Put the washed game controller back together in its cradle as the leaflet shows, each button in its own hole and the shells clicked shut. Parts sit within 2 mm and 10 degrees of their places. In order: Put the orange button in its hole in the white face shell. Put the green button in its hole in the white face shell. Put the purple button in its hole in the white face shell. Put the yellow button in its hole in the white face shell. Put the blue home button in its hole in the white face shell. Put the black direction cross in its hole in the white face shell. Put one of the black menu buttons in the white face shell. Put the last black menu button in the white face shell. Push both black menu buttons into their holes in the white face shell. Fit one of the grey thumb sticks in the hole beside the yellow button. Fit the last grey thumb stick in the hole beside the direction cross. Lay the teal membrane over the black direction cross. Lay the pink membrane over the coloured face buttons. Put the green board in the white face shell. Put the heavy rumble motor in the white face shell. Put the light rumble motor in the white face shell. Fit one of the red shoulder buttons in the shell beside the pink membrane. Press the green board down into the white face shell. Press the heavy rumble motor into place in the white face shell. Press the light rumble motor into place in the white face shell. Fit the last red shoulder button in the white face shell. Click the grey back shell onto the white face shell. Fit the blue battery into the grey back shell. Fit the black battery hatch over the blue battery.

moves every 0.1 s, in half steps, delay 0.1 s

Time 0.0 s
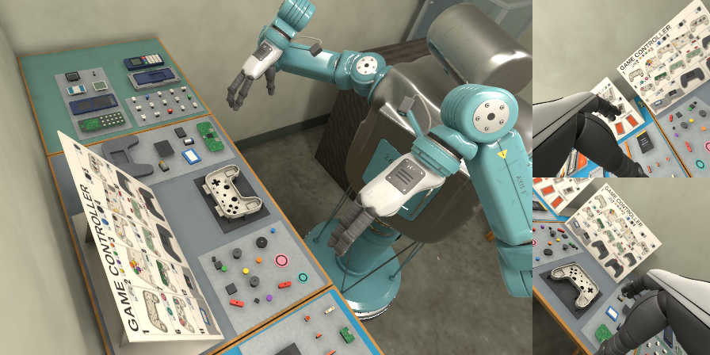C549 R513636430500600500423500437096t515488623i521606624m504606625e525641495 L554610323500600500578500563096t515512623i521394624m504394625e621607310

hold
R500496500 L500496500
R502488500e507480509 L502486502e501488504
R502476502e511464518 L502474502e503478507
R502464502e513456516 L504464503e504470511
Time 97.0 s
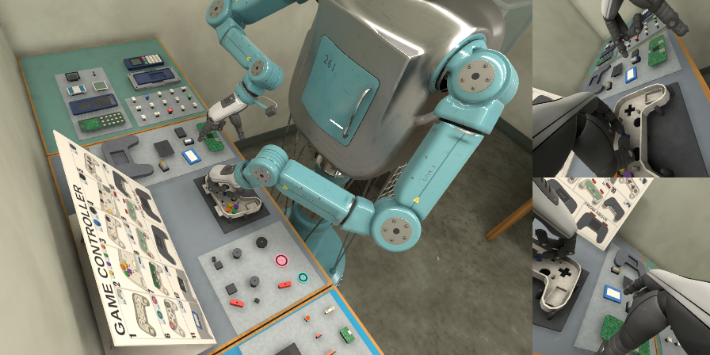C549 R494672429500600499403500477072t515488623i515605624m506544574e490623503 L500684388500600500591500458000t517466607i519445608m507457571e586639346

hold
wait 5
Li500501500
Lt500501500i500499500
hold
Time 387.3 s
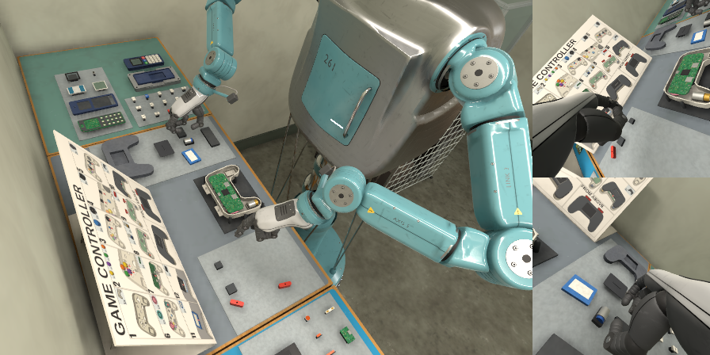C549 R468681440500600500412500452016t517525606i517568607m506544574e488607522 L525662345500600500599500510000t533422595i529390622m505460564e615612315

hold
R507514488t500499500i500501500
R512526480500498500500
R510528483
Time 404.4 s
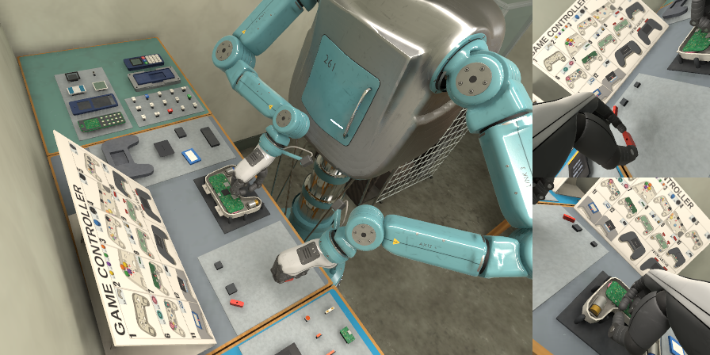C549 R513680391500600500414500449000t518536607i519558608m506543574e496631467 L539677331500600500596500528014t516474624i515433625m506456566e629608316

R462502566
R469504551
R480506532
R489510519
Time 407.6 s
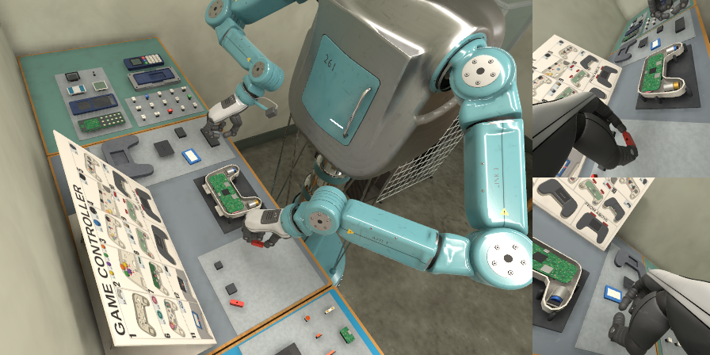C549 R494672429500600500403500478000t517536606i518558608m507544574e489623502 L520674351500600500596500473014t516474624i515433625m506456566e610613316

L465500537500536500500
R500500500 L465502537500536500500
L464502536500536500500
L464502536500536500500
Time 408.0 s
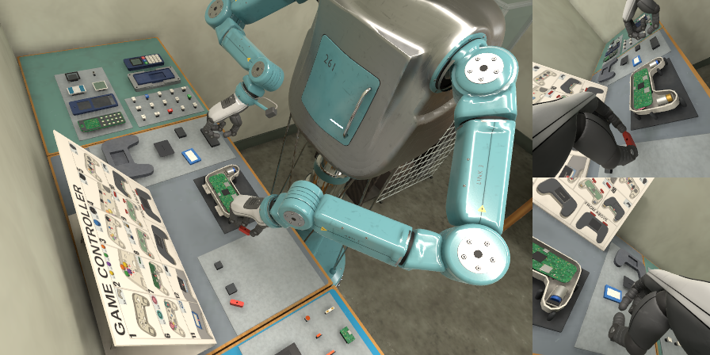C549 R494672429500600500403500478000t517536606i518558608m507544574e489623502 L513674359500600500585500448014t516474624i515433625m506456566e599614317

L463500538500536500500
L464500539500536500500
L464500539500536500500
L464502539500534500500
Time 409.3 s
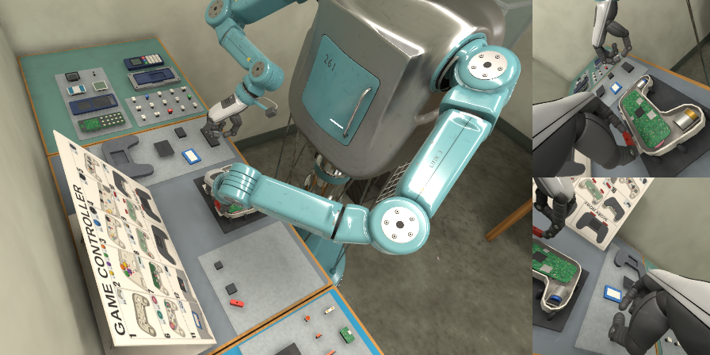C549 R494672429500600500403500478000t517536606i518558608m507544574e489623502 L497677376500600500552500414014t516474624i515433625m506456566e572617329

L503510502500502500500
L503510502
L503508499
L501506498
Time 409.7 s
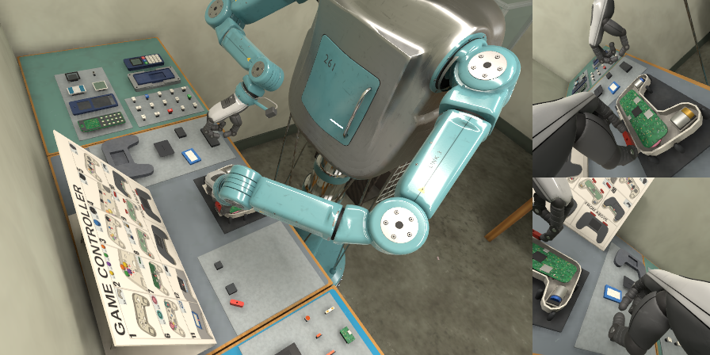C549 R494672429500600500403500478000t517536606i518558608m507544574e489623502 L497679377500600500551500414014t516474624i515433625m506456566e572618329

L501506498
hold
hold
hold
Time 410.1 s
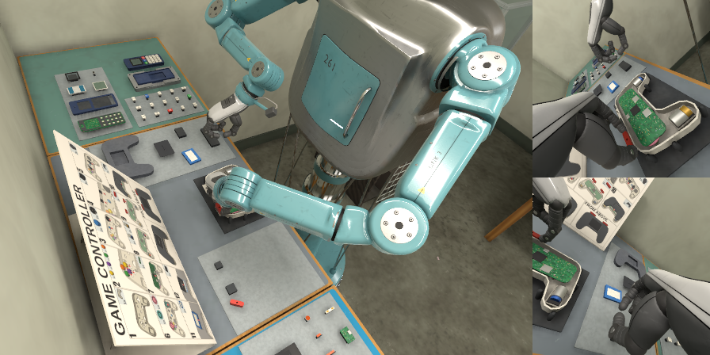C549 R494672429500600500403500478000t517536606i518558608m507544574e489623502 L498679376500600500551500414014t516474624i515433625m506456566e573618329

L499504502
L499506502t499497499i500503499m500500501
L502508501i501503499
L502508501
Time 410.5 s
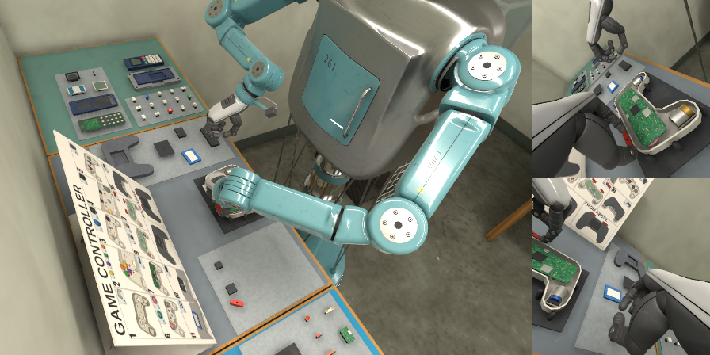C549 R494672429500600500403500478000t517536606i518558608m507544574e489623502 L497680377500600500551500414015t515475624i515434625m506456566e573618330

L500508500t500496500m500500501e498498499
L500508500e497498498
Lt501496500i500502500
hold
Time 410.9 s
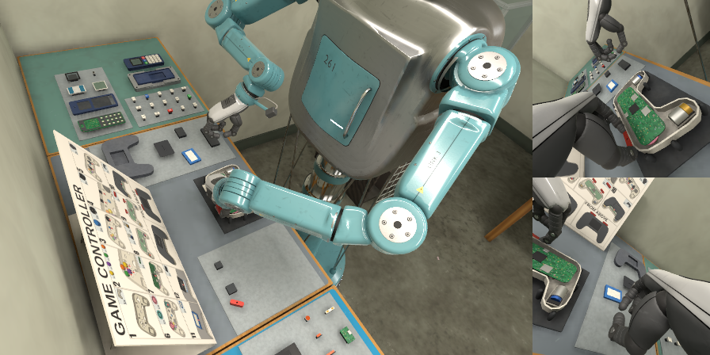C549 R494673429500600500403500478000t517536606i518558608m507544574e489623502 L497681376500600500551500414015t515475624i516434625m506457567e572618330

hold
Lt501494499i501504500
Lm500499499
L502506501
Li500504499
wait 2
Lt500497500i500502500
Lt501500500i501500500
Lt500501500i500499500
Lt500502500i500498500
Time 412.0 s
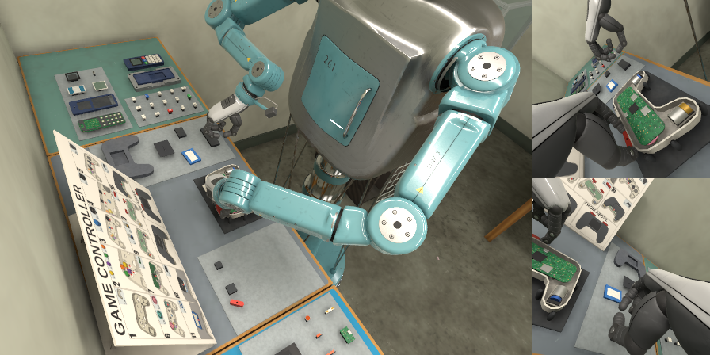C549 R494672429500600500403500478000t517536606i518558608m507544574e489623502 L497681376500600500551500414016t515476625i515434625m507456566e572618330

Lt500502500i500497500
L500502500t500503500i500497500
Li500496500
Lt500501500i501496501
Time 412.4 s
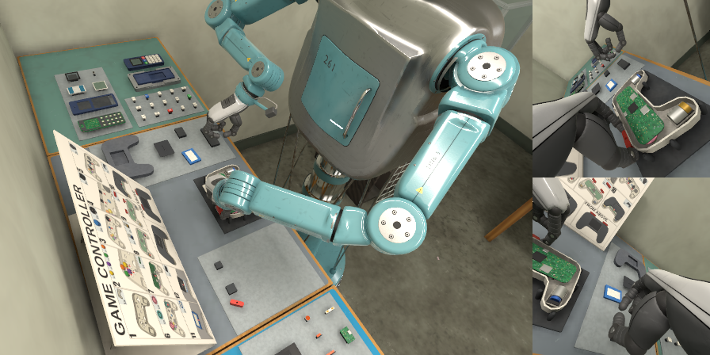C549 R494672429500600500403500478000t517536606i518558608m507544574e489623502 L497682376500600500551500414019t515478625i515432625m507456566e572618330

hold
Li501497500
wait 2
L501490498
L503474495
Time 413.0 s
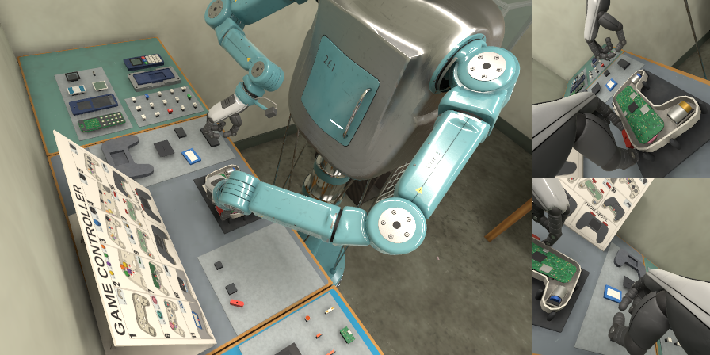C549 R494672429500600500403500478000t517536606i518558608m507544574e489623502 L497682376500600500551500414022t515479625i516429625m507456566e572619330

L507464476500494500500
L513466447500482500500
L517476426500472500500i499500500m500501503
L518488417500466500500m500501505
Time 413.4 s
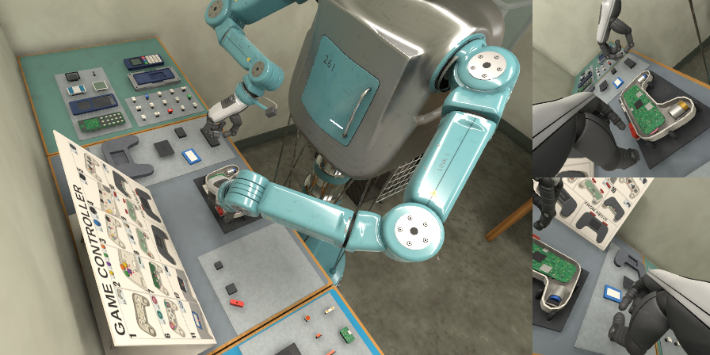C549 R494672429500600500403500478000t517536606i518558608m507544574e489623502 L500675369500600500559500419023t515479625i516427625m507456567e576616325

L519498415501462498500m500500506
L518500417500462500500m500500504
L518500417500462500500m500500503
L519500415500462500500e546482479
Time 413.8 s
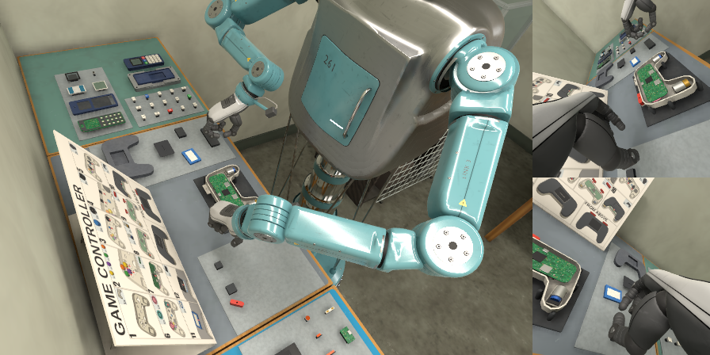C549 R494672429500600500403500478000t517536606i518558608m507544574e489623502 L503674350500600500579500438022t515479625i515427625m507456573e588613319

L518500417500462500500
L518500420500462500500
L520502421500464500500
L520502421499464502500t500499500
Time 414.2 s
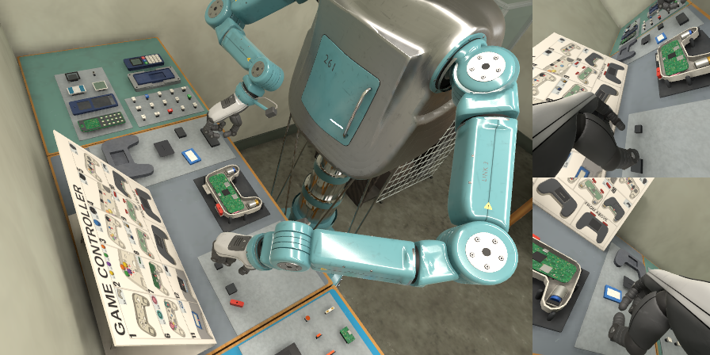C549 R494672429500600500403500478000t517536606i518558608m507544574e489623502 L508674333500600501593500463022t515479625i515427625m507457574e597610315

L519508427500468500500
L515518437500478500500
L508524456498488499500
L504524479
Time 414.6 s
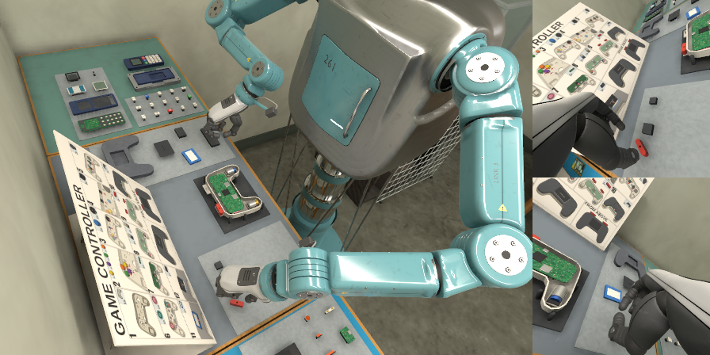C549 R494672429500600500403500478000t517536606i518558608m507544574e489623502 L511677318500600501598500482022t515479625i515427625m507457574e603609313

L500518496
hold
hold
hold
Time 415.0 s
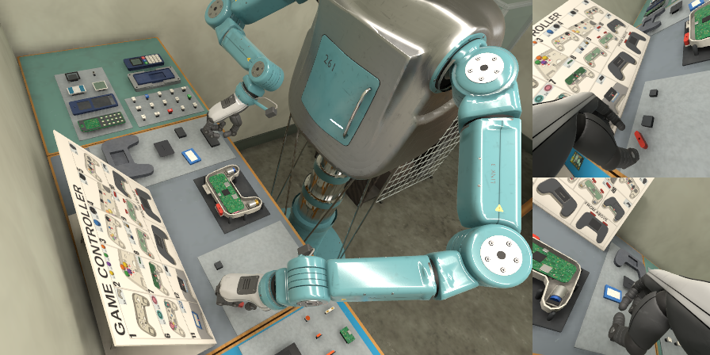C549 R494672429500600500403500478000t517536606i518558608m507544574e489623502 L511680316500600500599500483021t515479625i515427625m507457574e603610314

L503510511
L503522518
L502524515
L500520507
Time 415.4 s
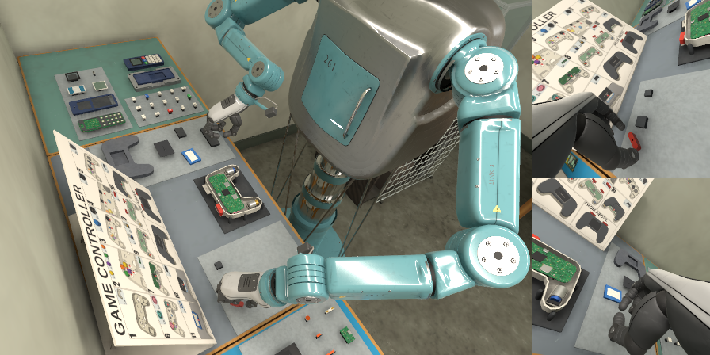C549 R494672429500600500403500478000t517536606i518558608m507544574e489623502 L512683319500600500599500483021t515479625i515427625m507457574e603611315

L500516504
L499512502
hold
hold
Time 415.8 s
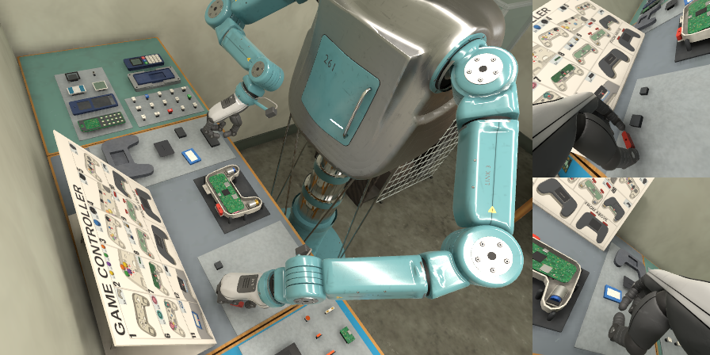C549 R494672429500600500403500478000t517536606i518558608m507544574e489623502 L512686320500600500599500483021t515479625i515427625m507457574e602613316

hold
Lt500495500i500504500
hold
Lt500495500i500505500
Lt500495500i500505500
Lt500499500i500501500
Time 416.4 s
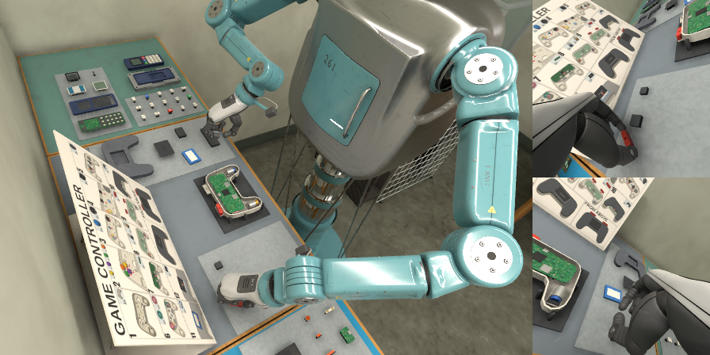C549 R494672429500600500403500478000t517536606i518558608m507544574e489623502 L512686320500600500599500483015t515474625i515431626m507457574e602613316

Lt500496499i500504499m500500499
Lt501495499i501505499m500500497
Lt501493499i501506499
L501496498t500494499m500500497
L503488499m500500497
L500478500m500500497
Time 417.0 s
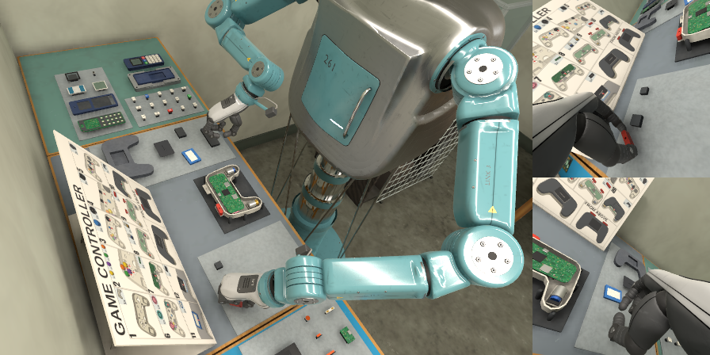C549 R494672429500600500403500478000t517536606i518558608m507544574e489623502 L512685319500600500599500483014t515473625i515432626m507457570e602613315

L500466500m500500497
L498466499
L500474500
L500484500
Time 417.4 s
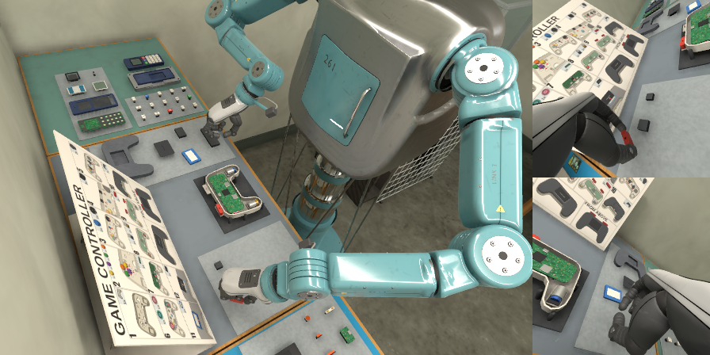C549 R494672429500600500403500478000t517536606i518558608m507544574e489623502 L512679319500600500599500483014t515473625i515432626m507456567e604610314

hold
hold
hold
L495490511
L491482527500502500500e493492496
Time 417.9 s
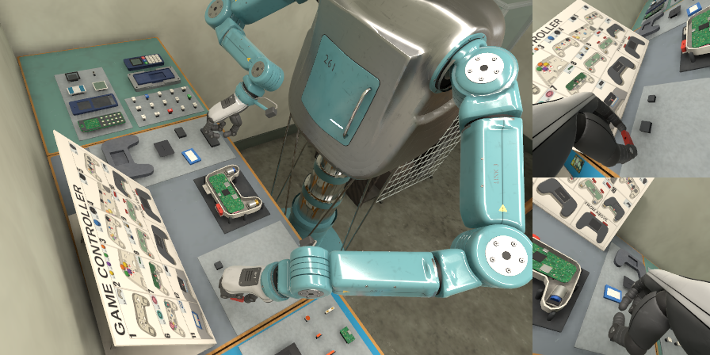C549 R494672429500600500403500478000t517536606i518558608m507544574e489623502 L512677319500600500599500483014t515473625i515432626m507456567e604609314

L483482555500512500500
L475488579500524500500
L471494594502532501500
L469498601502534501500
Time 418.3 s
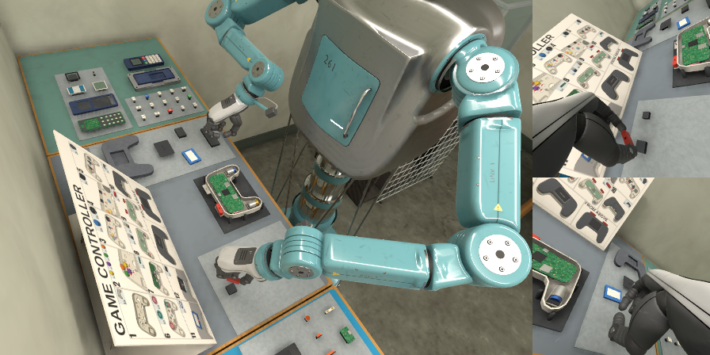C549 R494672429500600500403500478000t517536606i518558608m507544574e489623502 L508674330500600500597500474014t515473625i515432626m507457567e600610314

L468500602500536500500
L468500602500536500500
L469500601500536500500
L467498600500536500500
